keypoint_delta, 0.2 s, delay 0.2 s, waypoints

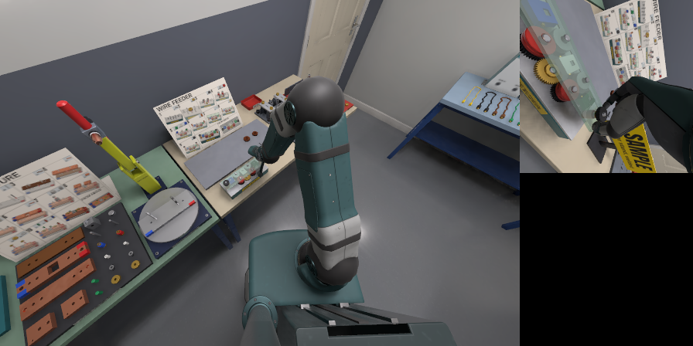R 0 705 545, 27 90 33, -76 -1 65, 19, tips 15 23 124, 16 71 125, 6 43 74. Base. Head -2 57. Camera 804, 0 84 54, 100 0 0

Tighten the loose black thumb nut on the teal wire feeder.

R496505490511489520500490520t500497501i500503501m501500500 B500500500
